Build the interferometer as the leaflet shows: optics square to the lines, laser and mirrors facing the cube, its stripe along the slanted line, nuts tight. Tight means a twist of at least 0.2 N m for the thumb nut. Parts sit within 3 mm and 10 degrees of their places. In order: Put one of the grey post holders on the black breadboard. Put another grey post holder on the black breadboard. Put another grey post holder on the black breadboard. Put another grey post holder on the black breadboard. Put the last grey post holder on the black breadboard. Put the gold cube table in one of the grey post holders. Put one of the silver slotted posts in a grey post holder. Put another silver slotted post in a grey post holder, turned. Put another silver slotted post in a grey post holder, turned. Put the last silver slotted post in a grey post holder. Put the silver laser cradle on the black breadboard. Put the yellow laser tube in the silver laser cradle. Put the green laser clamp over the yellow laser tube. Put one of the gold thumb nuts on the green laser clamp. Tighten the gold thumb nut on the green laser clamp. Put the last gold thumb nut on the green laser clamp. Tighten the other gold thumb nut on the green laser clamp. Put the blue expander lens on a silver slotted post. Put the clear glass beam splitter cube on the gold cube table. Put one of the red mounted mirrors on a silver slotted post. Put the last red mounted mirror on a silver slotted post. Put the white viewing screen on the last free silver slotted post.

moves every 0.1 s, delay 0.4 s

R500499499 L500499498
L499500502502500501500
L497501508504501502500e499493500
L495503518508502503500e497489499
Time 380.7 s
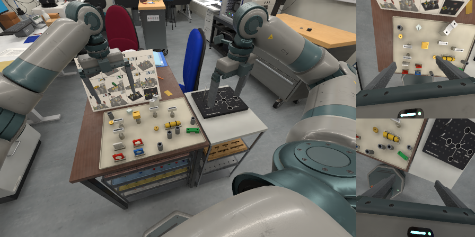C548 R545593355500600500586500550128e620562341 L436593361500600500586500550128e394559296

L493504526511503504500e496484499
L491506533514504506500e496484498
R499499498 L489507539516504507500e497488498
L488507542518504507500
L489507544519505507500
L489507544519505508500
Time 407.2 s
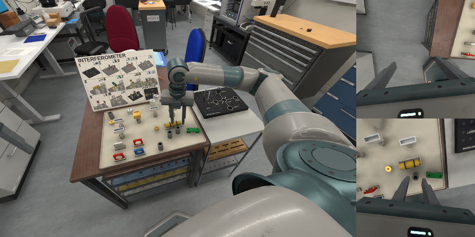C548 R499630357501600500600499492040e582577361 L364604296500600500587500550128e339557218

hold
hold
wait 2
R501499499
hold
hold
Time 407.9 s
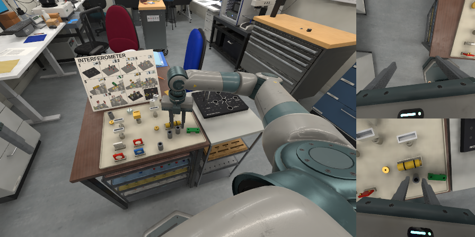C548 R499636357500600500600499492040e583580360 L364603296500600500587500550128e339557218

R502502500
R502505500
R502510500
R502513500
R501514500
R501513499
R500510499
R500507499
hold
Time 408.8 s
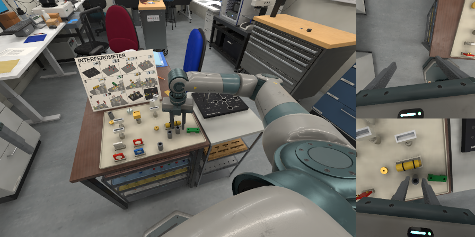C548 R499639357501600500600499492040e584581359 L364603296500600500587500550128e339557218

R501502499
hold
hold
hold
R500499500500500500460
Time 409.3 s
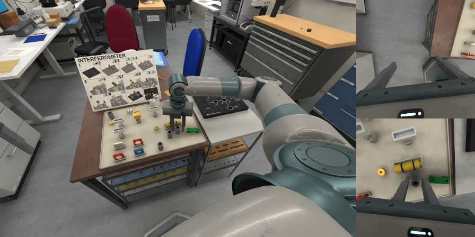C548 R499644357501600499600499492040e584583359 L364603296500600500587500550128e339557218

hold
hold
hold
hold
hold
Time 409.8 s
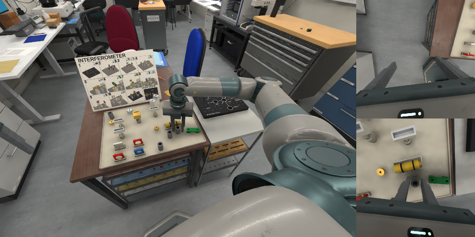C548 R499644357501600499600499492024e584583359 L364603296500600500587500550128e339557218

R501491499
R501482499
R502470500
R505463501
R513464505
R524470510
R537481516500500500500
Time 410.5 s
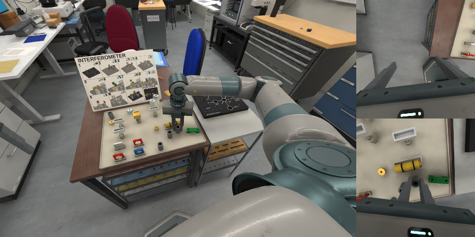C548 R499642357500600500600500492024e584582359 L364603296500600500587500550128e339557218

R546490521
R552496523
R553499523
R554499523e545483476
R554500523
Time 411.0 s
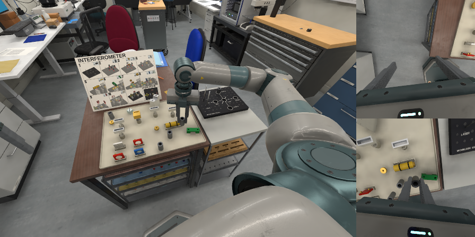C548 R506629360500600500600500492024e590575358 L364604296500600500587500550128e340557218

R554499523
R553499523
R553499524
R553498525
R552499527
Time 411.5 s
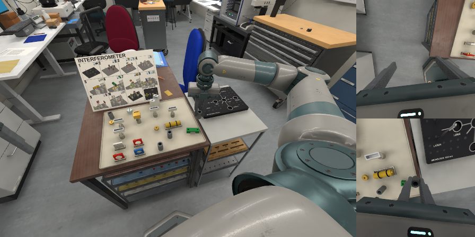C548 R528628371500600499600500492024e610568348 L364603296500600500587500550128e339557218

R549499530
R545500535
R542500539
R541501542
R540500543
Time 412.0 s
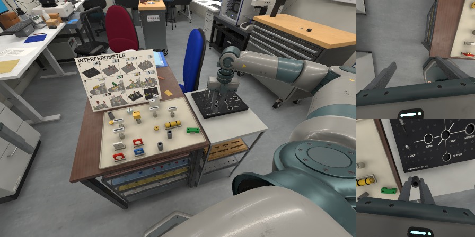C548 R551628381500600499600500492024e624562338 L364603296500600500587500550128e339557218

R539500543
R539500543
R539500543
R539500543e485503514
R536501541
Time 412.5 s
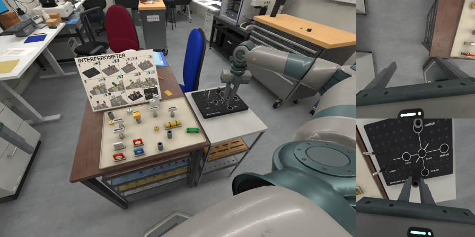C548 R570629398500600499600500492024e627561335 L364603296500600500587500550128e339557218

R532504536
R522512526
R513519515
R505521506
R501518501
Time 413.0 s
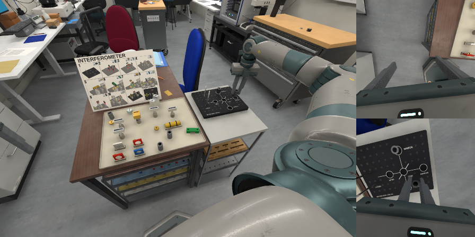C548 R588630419499600499600500492024e620563341 L364603296500600500587500550128e339557218

R499510499
R499504499
hold
hold
hold
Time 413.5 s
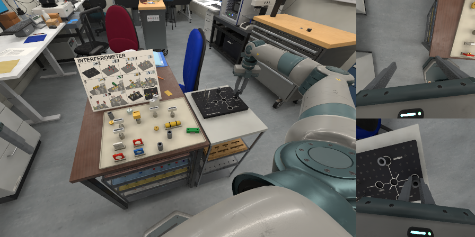C548 R593637424500600499600500492024e618565343 L364604296500600500587500550128e339557218

hold
hold
R499498498
hold
R499498498
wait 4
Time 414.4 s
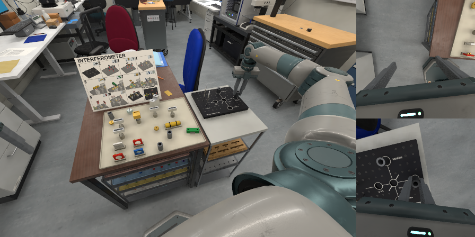C548 R593638424500600500600500492024e618566343 L364604296500600500587500550128e339557218

R499499498
R499500498
R499501497
R499502498
R499502498
R499502498
R500502498
R500502498
R500502499
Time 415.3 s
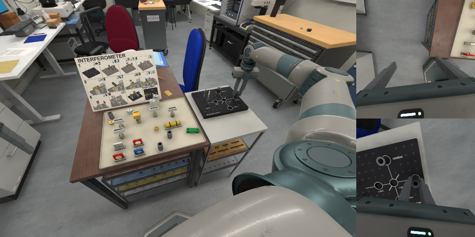C548 R592639424500600500600500492024e618566343 L364604296500600500587500550128e339557218

R500502499
R500503499
R500503499
R499502498
R499501498
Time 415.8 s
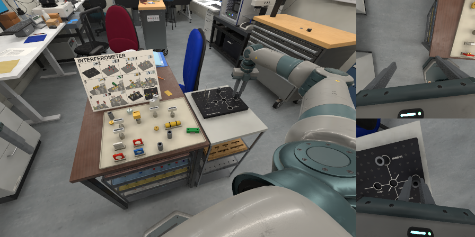C548 R592640424500600500600500492024e618567343 L364604296500600500587500550128e339557218

R500500498
R500500498
hold
hold
R500498499500500500500
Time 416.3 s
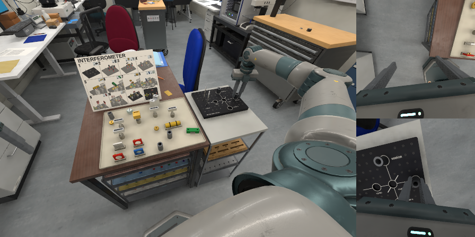C548 R592642424501600500600499492024e618567342 L364604296500600500587500550128e339557218

hold
hold
hold
R500499499500500500516
hold
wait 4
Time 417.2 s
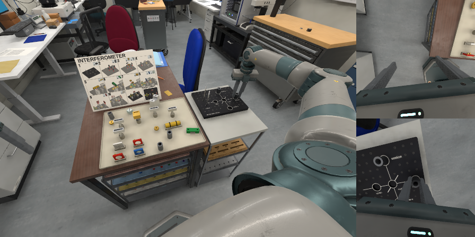C548 R592642424500600500600500492038e618567342 L364604296500600500587500550128e339557218

R499491498
R499482498
R499470498
R497464496
R490464488
R481471479
R472481469
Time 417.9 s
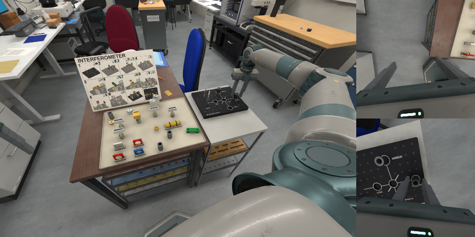C548 R592640423500600500600500492040e618566342 L364604296500600500587500550128e339557218

R465491461
R462497456
R460499455
R460499454
R459498454
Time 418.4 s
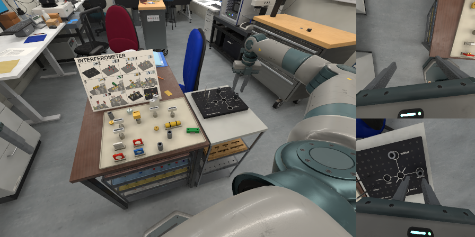C548 R587628418501600500600500492040e622562340 L364604296500600500587500550128e339557218

R459498455
R458499455
R457500457499499501500
R454500460
R452500464499498501500
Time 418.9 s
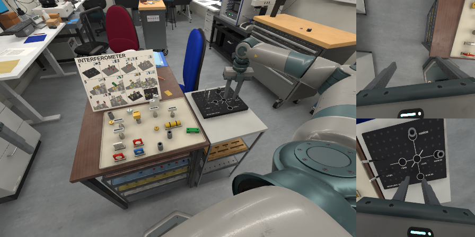C548 R570627400501600501600499492040e626561335 L364604296500600500587500550128e339557218

R449500467499497501500e478510520
R448499469499496500500e472511524
R447499470500496500500
R447499471500496500500
R447500472500496501500
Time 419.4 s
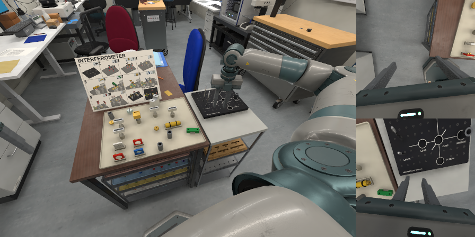C548 R551627382501600500600499493040e624563338 L364604296500600500587500550128e339557218

R447499473499496501500
R447499473499496501500
R447499472500496500500
R447499472500495500500
R447499472500495500500e445510523
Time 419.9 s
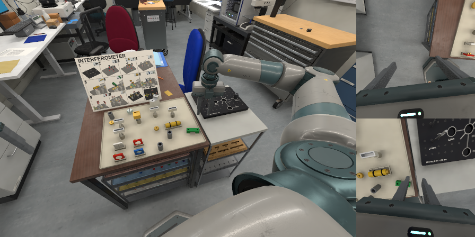C548 R529627370501600501600499498040e611569348 L364604296500600500587500550128e339557218

R448499473500496500500e445506521
R451500474500496501500e448499518
R457504477e455497514
R470513484500497501500
R483520490
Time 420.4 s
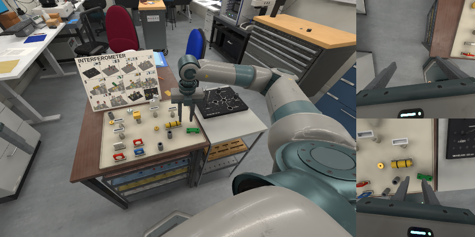C548 R506627359501600500600499505040e590575359 L364604296500600500587500550128e339557218

R494523495
R498519498
R500512500
hold
R501501499
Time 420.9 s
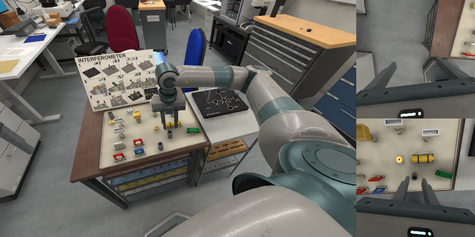C548 R489632350500600500600500510040e572577364 L364604296500600500587500550128e340557218

hold
hold
hold
hold
R501500501
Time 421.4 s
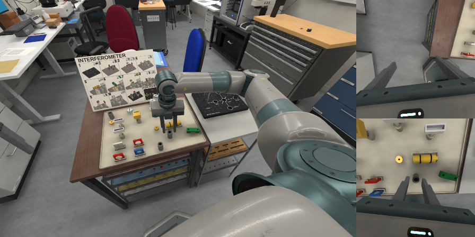C548 R489636350500600500600500510040e573578363 L364603296500600500587500550128e339557218

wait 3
R501502499
R501505499
R502510499
R502513499
R501514499
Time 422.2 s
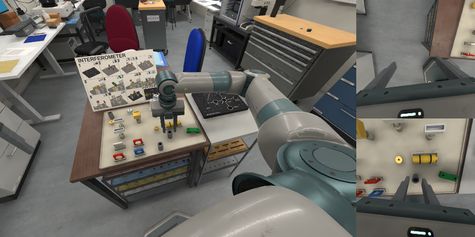C548 R489636350500600500600500510040e573578363 L364604296500600500587500550128e339557218

R501513499
R501510499
R501507499
hold
hold
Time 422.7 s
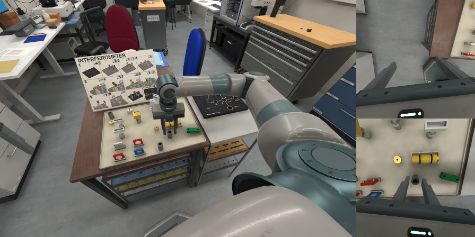C548 R489640350500600500600500510040e574581363 L364603296500600500587500550128e339557218

hold
hold
R500500499500500500460
hold
hold
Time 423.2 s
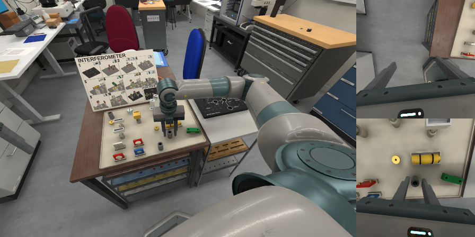C548 R489644350500600500600500510040e574582362 L364603296500600500587500550128e339557218

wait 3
R501492499
R501483499
R501470500
R503462501
R510462505
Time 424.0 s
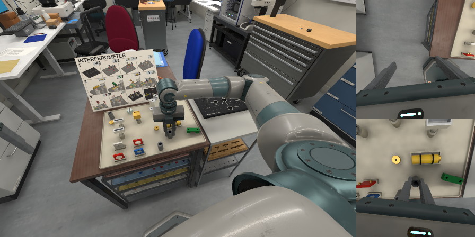C548 R489644350500600500600500510024e574582362 L364604296500600500587500550128e339557218

R520468510
R533479517
R542488522
R549495525
R552498526
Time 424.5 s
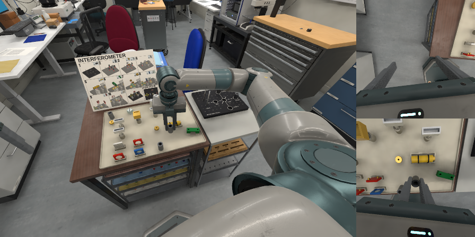C548 R491631351500600500600500510024e574576364 L364604296500600500587500550128e339557218

R553499527500501499500
R552500527
R552499527
R552499526
R552499526
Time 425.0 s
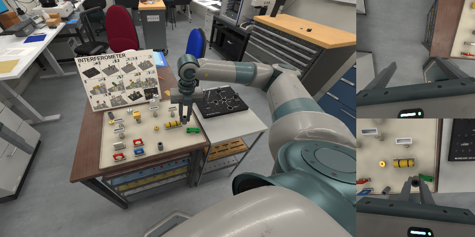C548 R510627361500600500600500510024e592571358 L364603296500600500587500550128e339557218

R552500526
R552500526
R551499526
R550498527
R549498529
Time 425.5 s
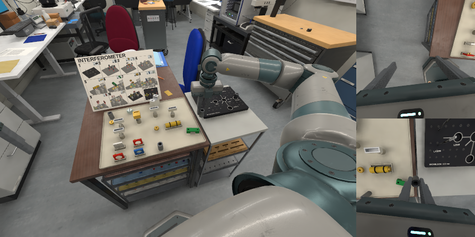C548 R532627373500600500600500509024e611566348 L364603296500600500587500550128e339557218

R546499532e514489488
R541500537e507492494
R534500543e498498502
R528501548
R525501551
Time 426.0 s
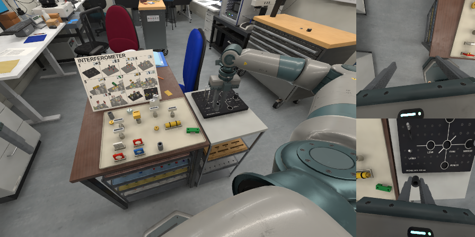C548 R553627385500600500600500509024e624562338 L364603296500600500587500550128e339557218

R523501551
R520503547
R517508540
R511516527
R506522515
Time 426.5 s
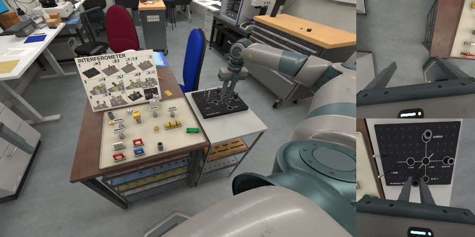C548 R567628404500600499600500509024e623561339 L364604296500600500587500550128e339557218

R501523505
R500519501
R499511499
hold
R499500499
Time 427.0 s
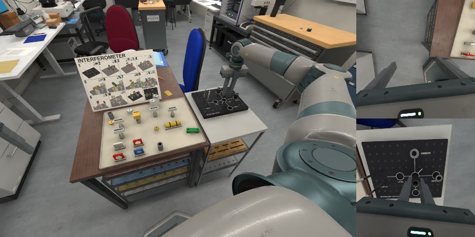C548 R573634418500600500600500509024e616564344 L364604296500600500587500550128e339557218

hold
R500499499
hold
hold
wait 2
R499498498
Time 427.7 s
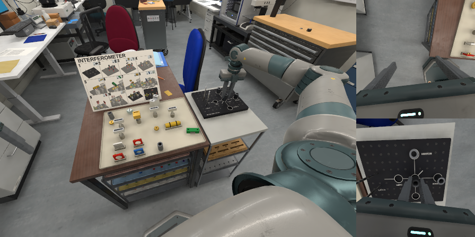C548 R573639418500600500600500509024e616566344 L364604296500600500587500550128e339557218

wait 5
R499499499
R499500499
R499501499
R499502499
R499502499
R500502499
R500502499
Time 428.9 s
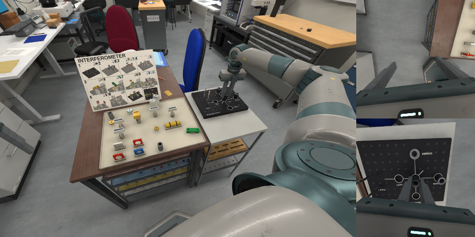C548 R573639418500600500600500509024e616566344 L364604296500600500587500550128e339557218

R500502499
R500502499
R500502499
R500502499
R500501499
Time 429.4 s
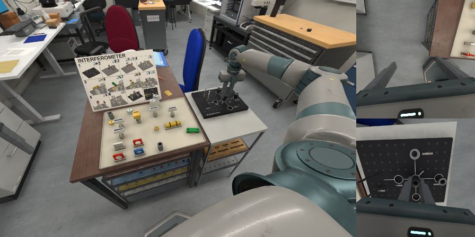C548 R573640418500600500600500509024e616566345 L364604296500600500587500550128e339557218

R500501499
hold
R500501499
hold
hold
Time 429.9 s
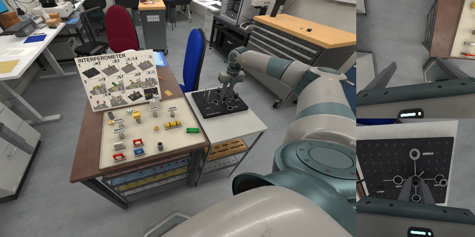C548 R573642418500600500600500509024e615567345 L364604296500600500587500550128e339557218

R500499499
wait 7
R500499499500500500516
hold
hold
hold
hold
hold
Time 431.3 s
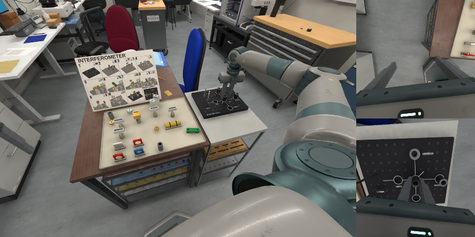C548 R573642418500600500600500509038e615567345 L364604296500600500587500550128e339557218

R500491499
R500483499
R499471498
R498464494
R494465484
R490472472
R485483459
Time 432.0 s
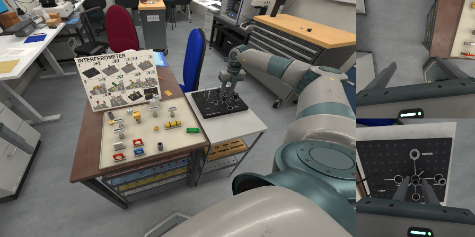C548 R573639418500600500600500509040e616566345 L364604296500600500587500550128e339557218

R481491451
R478497446
R476499445
R472500446499499501500
R468499449
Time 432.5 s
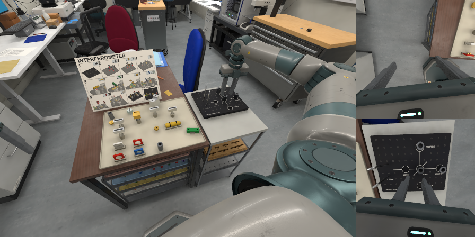C548 R568627406501600501600499509040e622561340 L364604296500600500587500550128e339557218

R461500454
R456500459499499500500
R452500463
R451499464499498500500e475510522
R450498465499498501500e473509523
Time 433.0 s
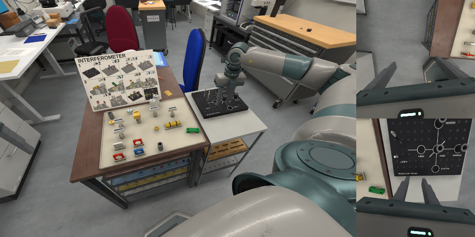C548 R557627387500600501600499510040e626560336 L364604296500600500587500550128e339557218

R450498464
R449498465499498501500
R449499465
R449500466
R449500466500498500500
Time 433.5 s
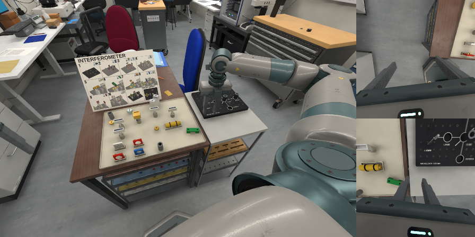C548 R537627371501600501599499512040e619564343 L364604296500600500587500550128e339557218

R449499466
R449499466500498500500e444510525
R450499466e442510522
R450499466499498501500
R450498466
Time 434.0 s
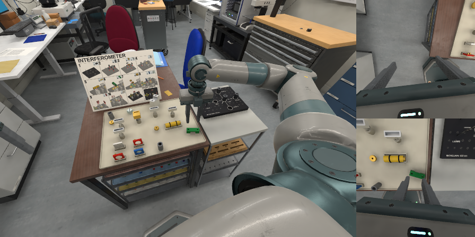C548 R515627357500600500599500514040e601570354 L364604296500600500587500550128e339557218

R451499467e438497515
R454501469500499500500e441493513
R459504472500498500500
R471512479
R483520487
